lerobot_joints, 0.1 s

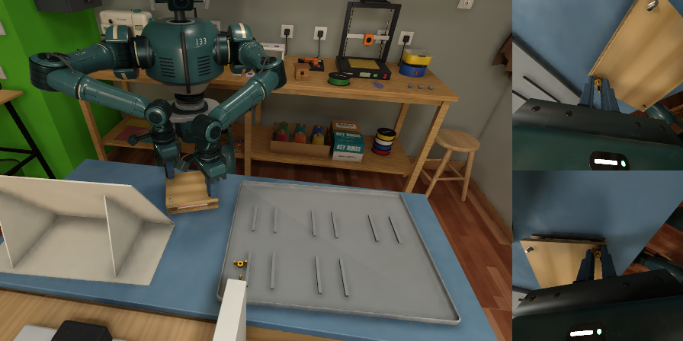R joints 97 28 -111 103 -89 72 148, 432 -92 53, 1 0 -100, -96 -28 -1, 13. L joints 91 7 -106 62 -82 77 -18, 552 29 55, 1 1 -100, -95 -32 -1, 13. Torso joints 372. Base. Camera 1225 -16 620, -78 21 -59, 24 97 3
{"right_j1.pos": 96.8, "right_j2.pos": 28.3, "right_j3.pos": -110.6, "right_j4.pos": 103.4, "right_j5.pos": -88.8, "right_j6.pos": 71.8, "right_j7.pos": 148.0, "right_grip.pos": 12, "left_j1.pos": 91.3, "left_j2.pos": 7.4, "left_j3.pos": -105.9, "left_j4.pos": 61.8, "left_j5.pos": -81.8, "left_j6.pos": 76.9, "left_j7.pos": -17.9, "left_grip.pos": 12, "t1.pos": 372.4, "forward.pos": 0.0, "left.pos": 0.0, "turn_left.pos": 0.0}

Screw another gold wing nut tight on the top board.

{"right_j1.pos": 96.6, "right_j2.pos": 28.1, "right_j3.pos": -110.6, "right_j4.pos": 103.3, "right_j5.pos": -89.0, "right_j6.pos": 71.8, "right_j7.pos": 161.9, "right_grip.pos": 47, "left_j1.pos": 91.1, "left_j2.pos": 6.9, "left_j3.pos": -106.0, "left_j4.pos": 61.1, "left_j5.pos": -81.5, "left_j6.pos": 77.1, "left_j7.pos": -33.8, "left_grip.pos": 47, "t1.pos": 374.0, "forward.pos": 0.1, "left.pos": 0.2, "turn_left.pos": 0.0}
